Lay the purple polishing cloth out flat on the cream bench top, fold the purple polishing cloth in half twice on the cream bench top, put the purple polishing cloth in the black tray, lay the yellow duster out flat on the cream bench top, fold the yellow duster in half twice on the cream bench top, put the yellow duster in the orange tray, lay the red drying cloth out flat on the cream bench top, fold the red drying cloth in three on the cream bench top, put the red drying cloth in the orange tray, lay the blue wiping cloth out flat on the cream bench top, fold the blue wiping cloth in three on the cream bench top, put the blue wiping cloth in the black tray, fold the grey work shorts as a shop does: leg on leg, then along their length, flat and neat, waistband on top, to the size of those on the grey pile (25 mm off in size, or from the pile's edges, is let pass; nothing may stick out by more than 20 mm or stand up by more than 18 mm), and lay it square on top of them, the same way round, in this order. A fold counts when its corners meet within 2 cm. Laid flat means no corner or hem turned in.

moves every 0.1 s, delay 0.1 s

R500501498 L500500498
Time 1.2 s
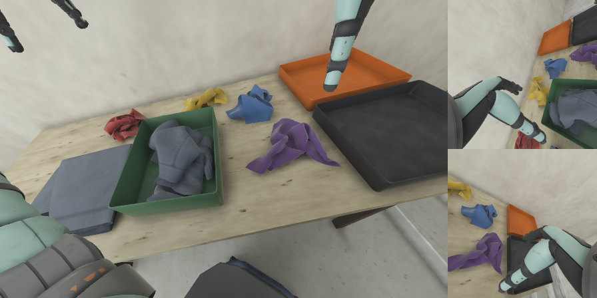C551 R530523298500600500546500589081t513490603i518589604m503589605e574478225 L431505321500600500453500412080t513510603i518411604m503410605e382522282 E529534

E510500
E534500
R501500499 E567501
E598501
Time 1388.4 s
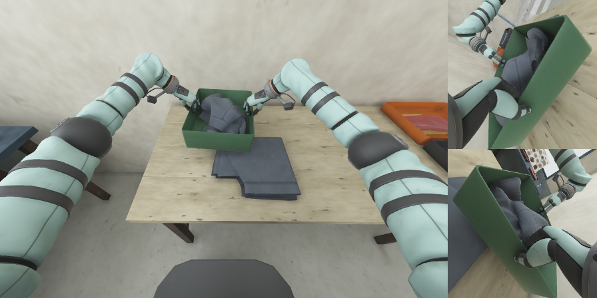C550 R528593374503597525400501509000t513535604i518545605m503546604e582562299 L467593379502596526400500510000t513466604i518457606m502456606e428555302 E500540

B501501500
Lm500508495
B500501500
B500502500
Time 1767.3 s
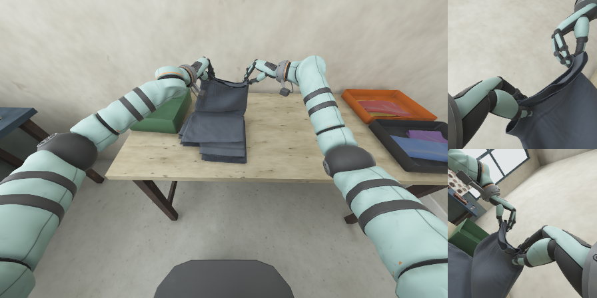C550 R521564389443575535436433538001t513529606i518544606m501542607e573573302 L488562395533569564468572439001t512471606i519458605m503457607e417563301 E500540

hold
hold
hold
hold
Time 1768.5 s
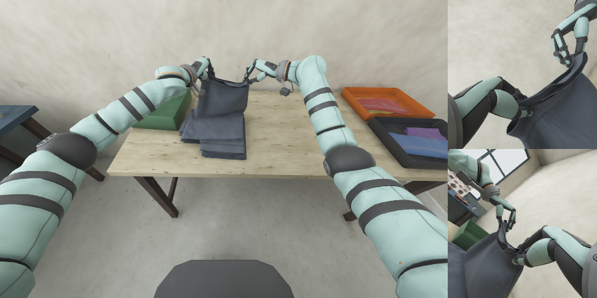C550 R521565388443575535436434539001t513529606i518544606m501542607e573573299 L488563394533569564468572439001t512471606i519458605m503457607e416563298 E500540

R499505495 L499506494
R499508493 L499508492
R499509490 L499510489
R500509489 L499510488
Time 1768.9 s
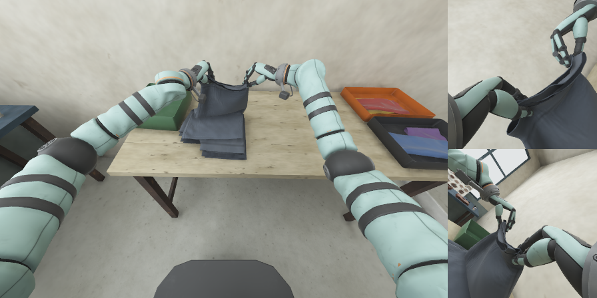C550 R521567386444575535436434539001t513529606i518544606m501542607e574575297 L487565391533569564468572439001t512471606i519458605m503457607e415565297 E500540

R500509490 L499510488
R499510490 L499511488
R499510490 L499510488
R499509490500501501500 L498510489
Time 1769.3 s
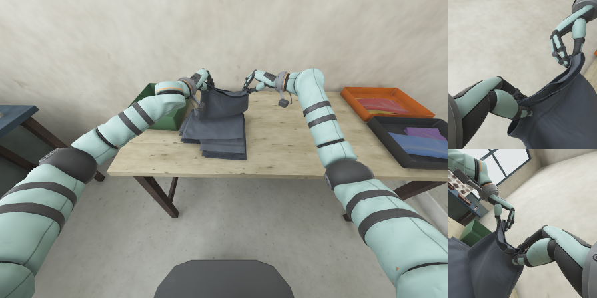C550 R520571382444575535436434539001t513529606i518544606m501542607e576581294 L487570387533569564468572439001t512471606i519458605m503457607e413571294 E500540

R499510490 L498510489500501500500
R499511490 L499510489
R498511490 L499511490
R499511490 L499511490
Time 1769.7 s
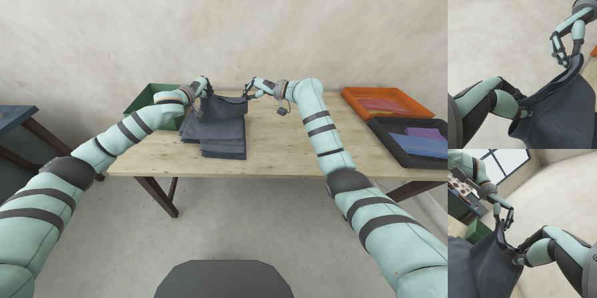C550 R520576378444574536437433539001t513529606i518544606m501542607e578586291 L486574382533569564467572439001t512471606i519458605m503457607e410575292 E500540

R499511490 L500511489
R499511490 L499511489
R498510490 L499511489
R498510490 L499511490
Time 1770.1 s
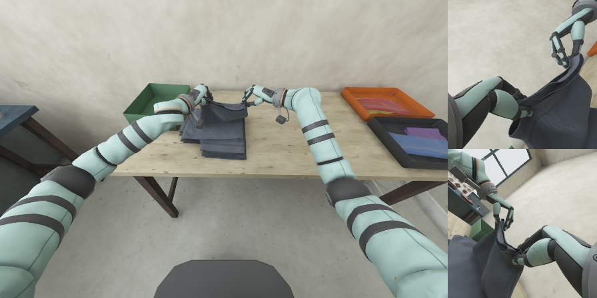C550 R519580374444574536437433539001t513529606i518544606m501542607e579591288 L486579378533569564467572439001t512471606i519458605m503457607e409580289 E500540

R498511490 L498511491
R499509492 L499508492
R500507494 L499506494
R500503496 L499504496
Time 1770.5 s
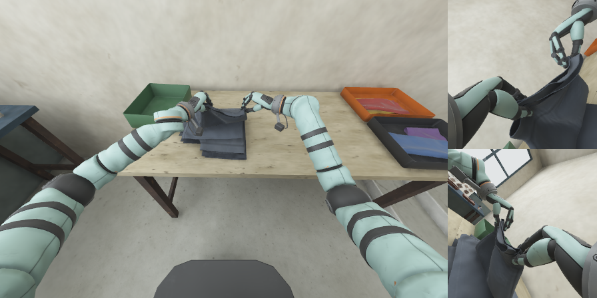C550 R519584371443574536437433539001t513529606i518544606m501542607e580595284 L485583375533569564467572439001t512471606i519458605m503457607e408584286 E500540

hold
L500500499
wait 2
R500501497 L500501497
R499502495 L500502494
R499504493 L500503491
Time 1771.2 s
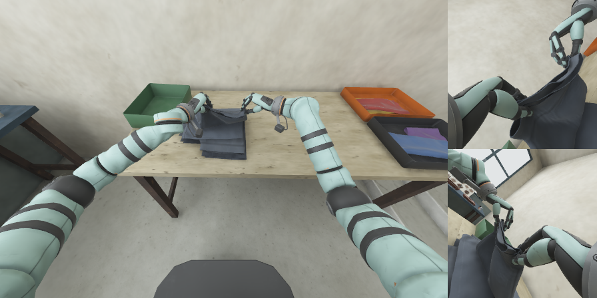C550 R519585370443574536437433539001t513529606i518544606m501542607e580596283 L485584374533569564467572439001t512471606i519458605m503457607e407585285 E500540

R500504491 L499504490
R500504491 L499505489
R499505491 L499505489
R499505491 L499506489
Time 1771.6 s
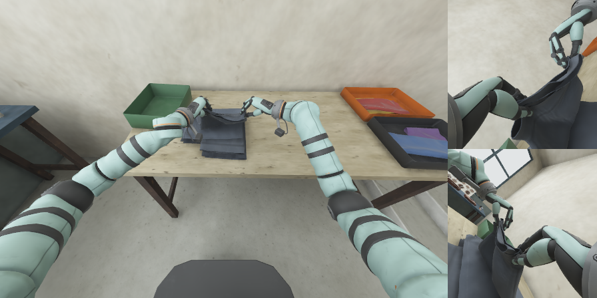C550 R518587367443574536437433539001t513529606i518544606m501542607e581598281 L485585370533569564467572439001t512471606i519458605m503457607e406588282 E500540

R499505491500499499500 L499505490e497503495
R499505491 L500505490
R499506491 L500506490
R500508492 L500507491
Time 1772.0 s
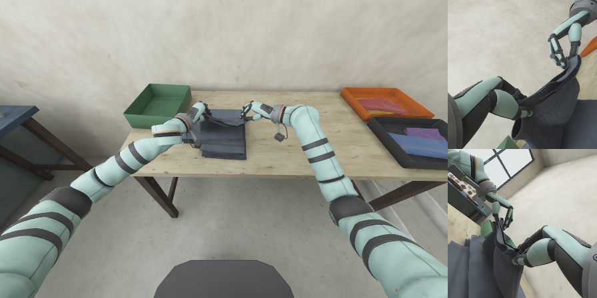C550 R518589364444575535436434539001t513529606i518544606m501542607e582601279 L485588366533569564467572439001t512471606i519458605m503457607e405591280 E500540

R500509494 L499509493
R499511494 L499510494
R499511494 L499510494
R500510494 L500510493
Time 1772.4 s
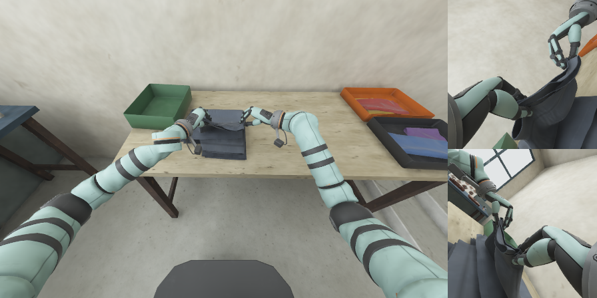C550 R518593361444575535436434539001t513529606i518544606m501542607e582603276 L484592363533569564467572439001t512471606i519458605m503457607e405594277 E500540

R500510494 L500510493
R499510494 L500510494
R499509494 L500510495e499504496
R500508495 L499509496
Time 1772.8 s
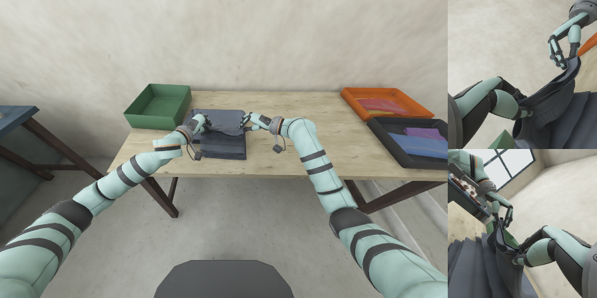C550 R518597359444575535436434539001t513529606i518544606m501542607e582606273 L484596361533569564467572439001t512471606i519458605m503457607e405597274 E500540

R500506497 L499506497
L500503498
L500501498
hold
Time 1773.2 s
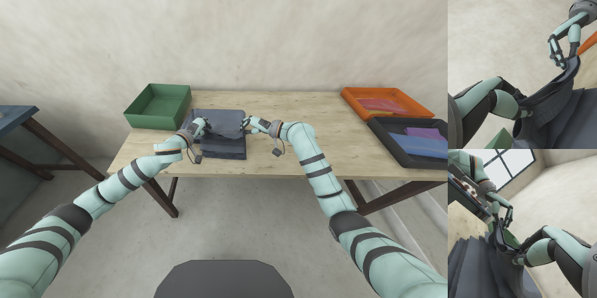C550 R518600358444575535436434539001t513529606i518544606m501542607e582607271 L484598360533569564467572439001t512471606i519458605m503457607e404598272 E500540

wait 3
R500502498 L500502498
R500504498 L500503497
R501505497 L500504495
R501506497 L500506494
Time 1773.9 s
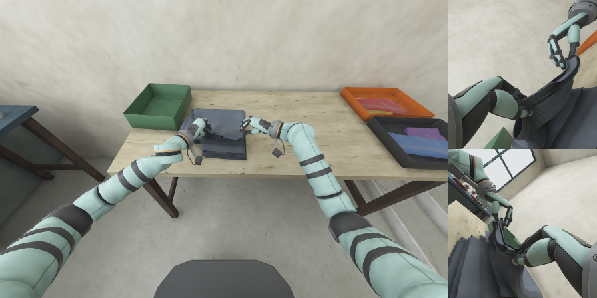C550 R518600357444575535436434539001t513529606i518544606m501542607e582607271 L484599359533569564467572439001t512471606i519458605m503457607e404599272 E500540

R501506497 L500506494500499499500
R501506497 L500506494
R501505497500501501500 L501507493500500500500
R501506497 L501507493
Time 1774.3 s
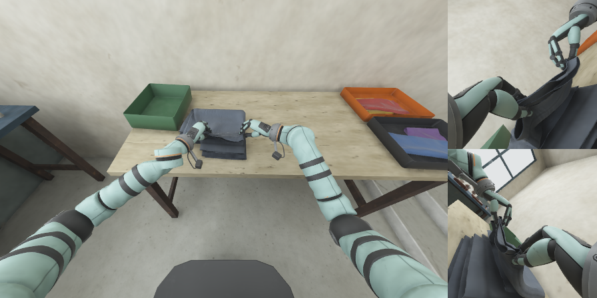C550 R518603356444575535436434539001t513529606i518544606m501542607e582609269 L484601357533569564468572438001t512471606i519458605m503457607e405602269 E500540

R501506496 L501506494
R500506496 L501506495
R501507497 L501507495
R501508497 L500508496
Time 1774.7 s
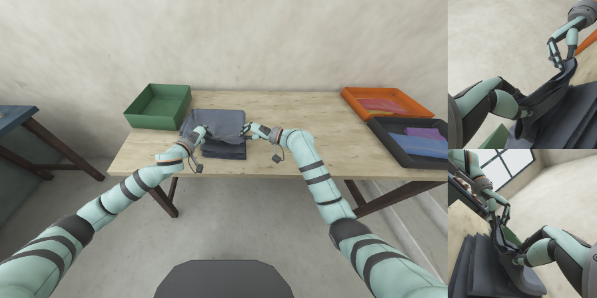C550 R518605355443574535437433539001t513529606i518544606m501542607e582610267 L485604355533569564468572439001t512471606i519458605m503457607e405604267 E500540

R501508497 L500508496
R500508497 L501507496
R500506497 L501506497
R501505498 L500505498
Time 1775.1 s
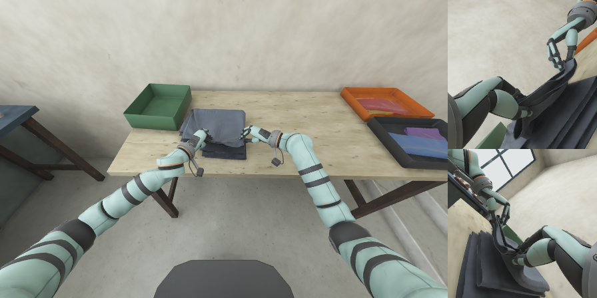C550 R519609354443574535437433539001t513529606i518544606m501542607e582611265 L485607353533569564468572439001t512471606i519458605m503457607e406606265 E500540

L500503499
hold
hold
R500502498 L500502498
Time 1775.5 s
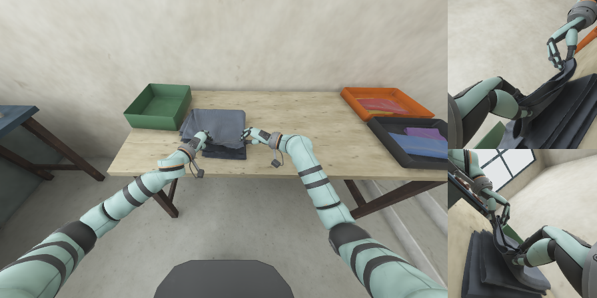C550 R519610354443574535437433539001t513529606i518544606m501542607e582612265 L485609353533569564468572439001t512471606i519458605m503457607e407606264 E500540

R500503498 L500503498
R500504497 L500505498
R500506497 L500506498
R500506497 L500506497
